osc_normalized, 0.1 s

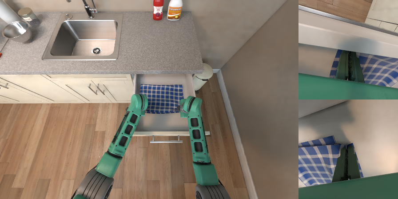R 467 -221 7, 15 0 -99, -99 -1 -15, 3. L 475 50 7, 13 0 -99, 99 1 13, 4. Base. Head 0 69. Camera 256 0 773, 36 0 -93, 0 -100 0

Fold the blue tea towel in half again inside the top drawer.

[0.000, 0.000, 0.000, 0.000, 0.000, 0.000, 1.00, 0.000, 0.000, 0.000, 0.000, 0.000, 0.000, 0.91, 0.000, 0.000, 0.000, 0.000, 0.000]
